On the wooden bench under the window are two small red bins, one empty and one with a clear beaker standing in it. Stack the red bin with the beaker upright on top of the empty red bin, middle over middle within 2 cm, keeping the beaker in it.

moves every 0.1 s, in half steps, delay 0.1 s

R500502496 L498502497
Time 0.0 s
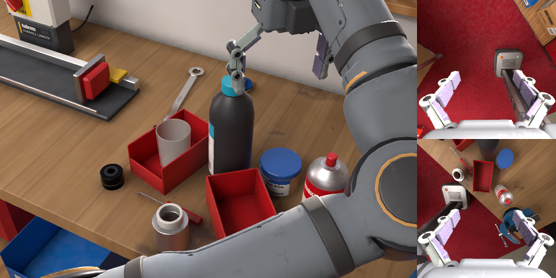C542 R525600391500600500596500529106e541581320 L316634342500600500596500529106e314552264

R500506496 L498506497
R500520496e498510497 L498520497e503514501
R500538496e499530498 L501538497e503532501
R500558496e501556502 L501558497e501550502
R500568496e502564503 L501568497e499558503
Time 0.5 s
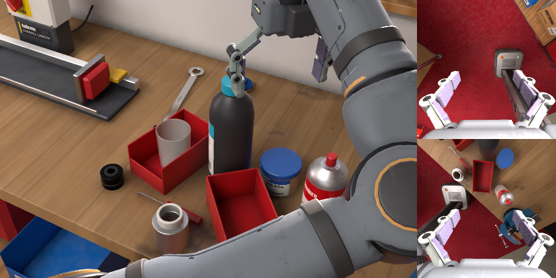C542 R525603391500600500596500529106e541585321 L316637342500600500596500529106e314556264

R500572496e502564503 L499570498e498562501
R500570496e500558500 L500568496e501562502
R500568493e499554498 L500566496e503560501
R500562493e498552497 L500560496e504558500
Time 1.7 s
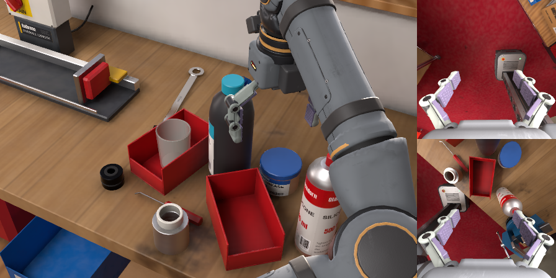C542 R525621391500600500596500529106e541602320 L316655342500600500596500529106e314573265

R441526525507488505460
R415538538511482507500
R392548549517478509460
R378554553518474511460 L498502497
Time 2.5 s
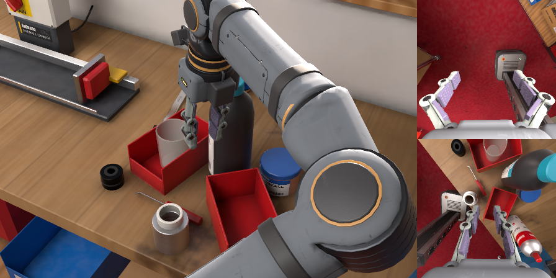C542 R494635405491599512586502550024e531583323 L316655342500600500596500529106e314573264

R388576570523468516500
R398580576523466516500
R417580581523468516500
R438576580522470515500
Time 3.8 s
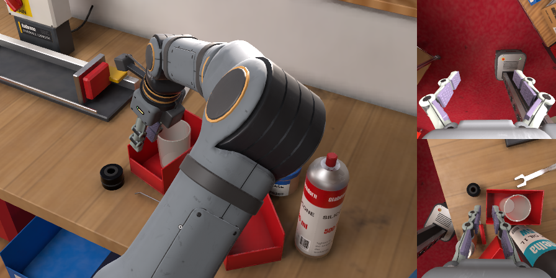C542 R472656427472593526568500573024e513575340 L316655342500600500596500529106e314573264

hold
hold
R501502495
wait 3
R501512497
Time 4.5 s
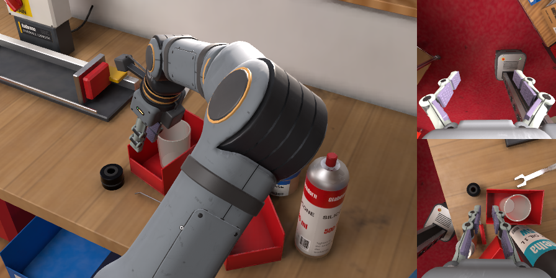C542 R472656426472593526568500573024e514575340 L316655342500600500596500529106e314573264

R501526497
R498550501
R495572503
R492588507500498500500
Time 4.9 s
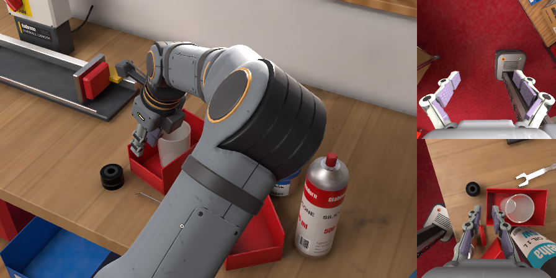C542 R472662427472593526568500573024e513577342 L316655342500600500596500529106e314573264

R491592508
R491584508
R492570507
R493552504
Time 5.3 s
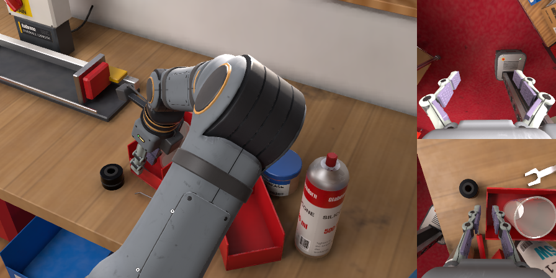C542 R470676428472593525567500574024e510580349 L316655342500600500596500529106e314573264

R495536503
hold
R499510498
hold
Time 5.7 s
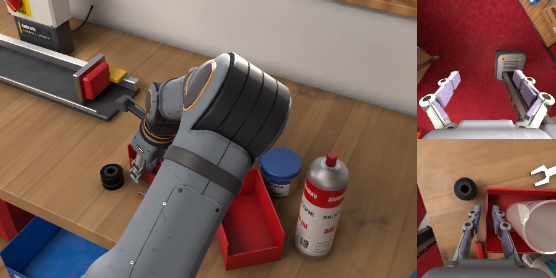C542 R470680429472593525567500574024e508581352 L316655342500600500596500529106e314573264

hold
hold
R501500497500500500476
hold
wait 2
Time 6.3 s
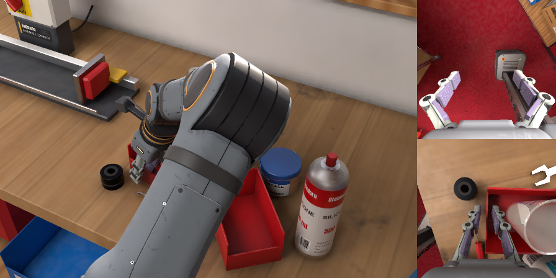C542 R470680429472593525567500574020e508581351 L316655342500600500596500529106e314573264

hold
hold
hold
hold
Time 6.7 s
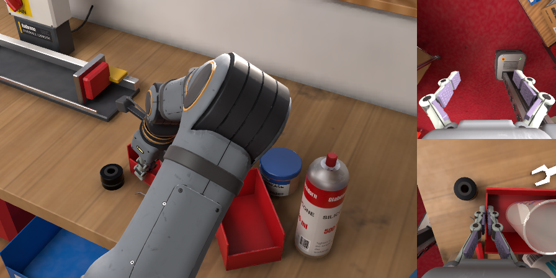C542 R470680429472593525567500574002e508581351 L316655342500600500596500529106e314573264

R501498497
R501484497
R501466497
R501438497
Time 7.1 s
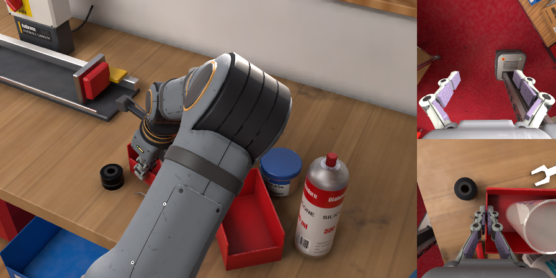C542 R470678429472593525567501574002e508580351 L316655342500600500596500529106e314573264

R501422497
R501434497
R501458497
hold
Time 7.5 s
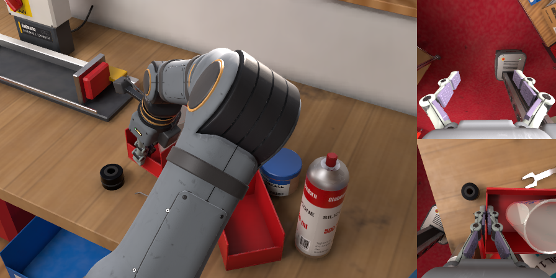C542 R470668428472593525567500574002e509577347 L316655342500600500596500529106e314573264

R500496500
hold
hold
R490494487502496499500
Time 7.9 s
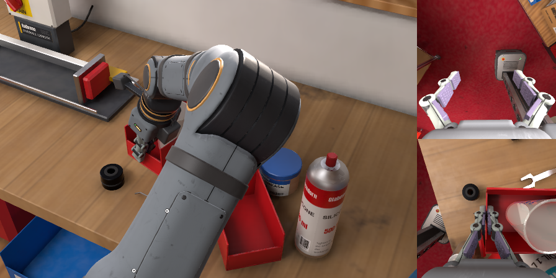C542 R470668429472593525567501574002e509577347 L316655342500600500596500529106e314573264

R476488475502492499500
R455478447502488499500
R440470424502488499500
R434462399500496500500
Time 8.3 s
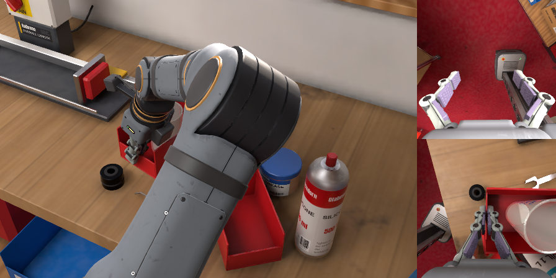C542 R464665423471593524564500577002e509574343 L316655342500600500596500529106e314573264

R441458386500508500500
R457458391500524500500
R476462403500536500500
R497468423498546501500
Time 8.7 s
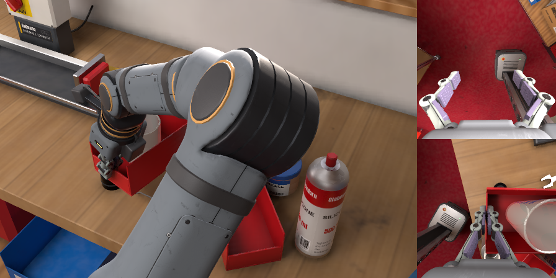C542 R456658407474593527570499571002e511568332 L315655342500600500596500529106e314573264

R510474438498550501500
R522478455498552501500
R531480466500552500500
R539482475500554500500
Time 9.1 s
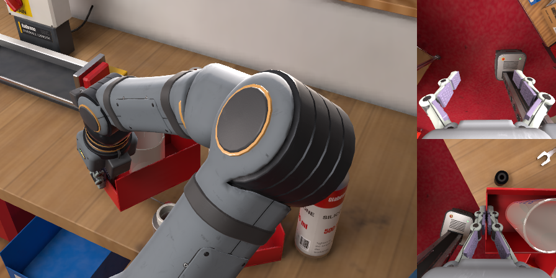C542 R458654399482593533587500549002e517568324 L315655342500600500596500529106e314573264

R546484483502554499500
R550488490502554499500
R554490497501554497500
R559492502499554498500
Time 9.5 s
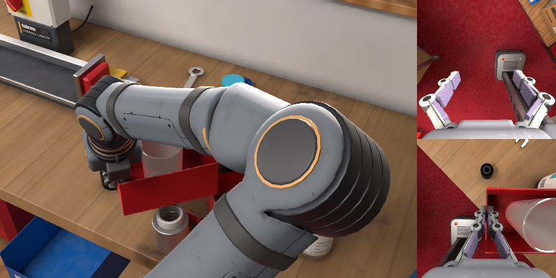C542 R465652397491592537597500523002e524574321 L316655342500600500596500529106e314573264

R564494507499554498500
R570496513500554500500
R575500517502556499500
R579502521501556497500
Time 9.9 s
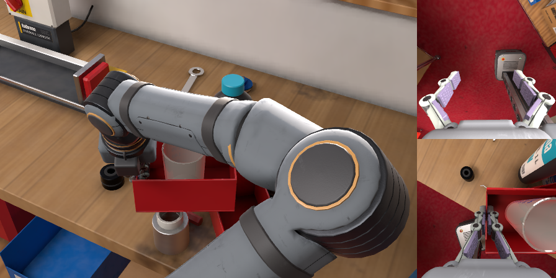C542 R475651399501593538600501494002e531583322 L315655342500600500596500529106e314573264

R581506524501556497500
R583510528499554498500
R584516530499552498500
R584524532499548498500
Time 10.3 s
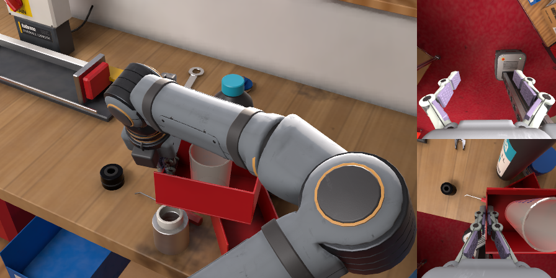C542 R487652404512593536594501466002e535592325 L315655342500600500596500529106e314573264

R578530531501544497500
R567538528501536497500
R553544523501528497500
R536544514499520498500
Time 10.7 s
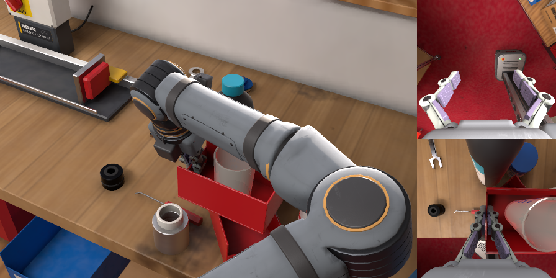C542 R497657410519593532585501447002e537599328 L316655342500600500596500529106e314573264

R522536506
R512524500
R505512497
hold
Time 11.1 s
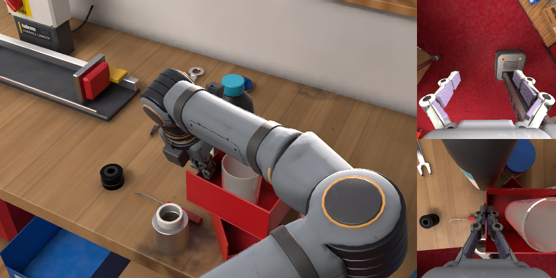C542 R500661411521593531582500443002e537600329 L316655342500600500596500529106e314573264

hold
R500502496500500500521
hold
hold
hold
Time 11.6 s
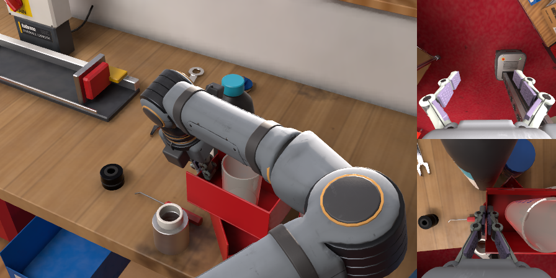C542 R500661411522593531582500443011e537600329 L316655342500600500596500529106e314573264

hold
hold
R502500496
R500492496
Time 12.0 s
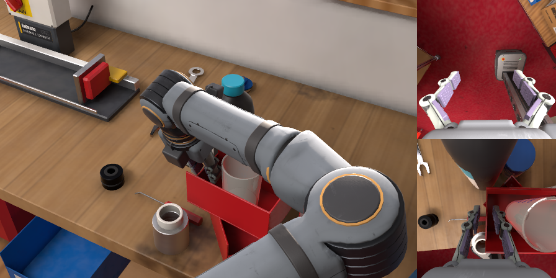C542 R500661411522593531582500443027e537600329 L316655342500600500596500529106e314573264

R499480494
R497458490
R493436483
R488412475
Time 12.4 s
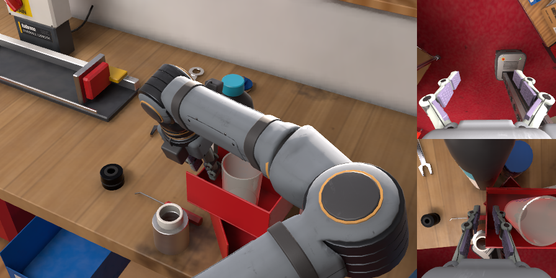C542 R499656410522593531582500443027e536596328 L316655342500600500596500529106e314573264

R482400462
R475396445
R468404429
R463422417
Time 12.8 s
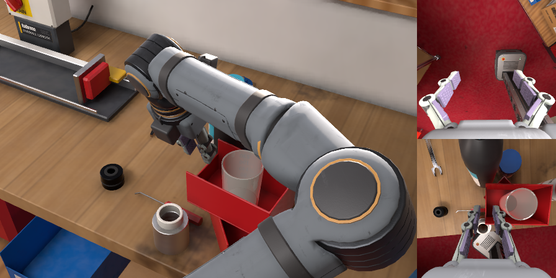C542 R496640403522592531582500443027e533584321 L316655342500600500596500529106e314573264

R462440415
R469462428
R478478446
R487492466
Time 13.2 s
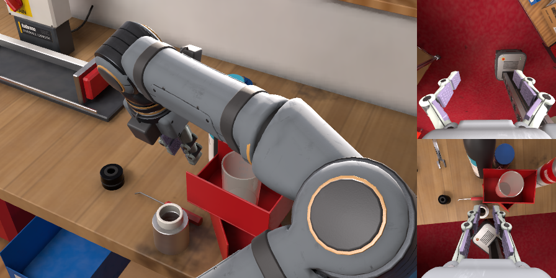C542 R490632392522592531582500443027e530579312 L315655341500600500596500529106e314573265

hold
R499502491
hold
hold
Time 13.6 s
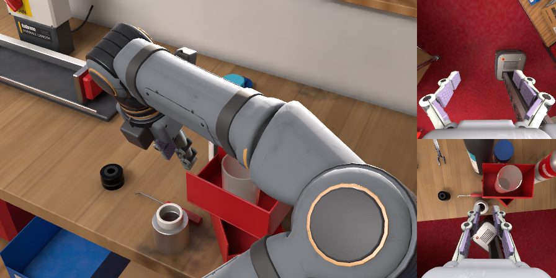C542 R489631390522593531582500443027e530578311 L315655342500600500596500529106e314573265

hold
hold
hold
hold
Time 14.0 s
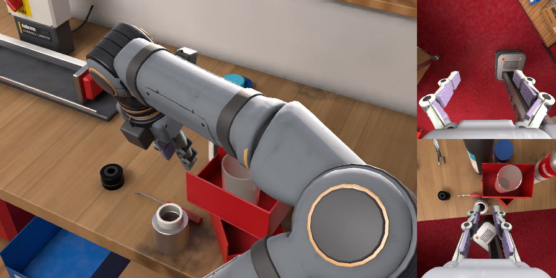C542 R489631390522593531582500443027e530578311 L316655342500600500596500529106e314573264

hold
hold
hold
hold
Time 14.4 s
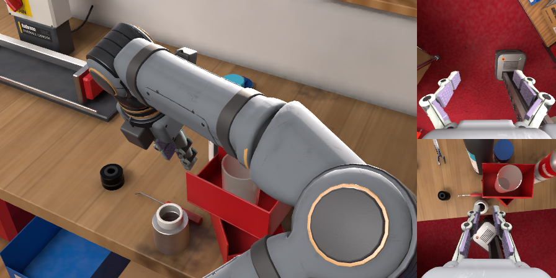C542 R489631390522593531582500443027e530578311 L316655342500600500596500529106e314573264

done
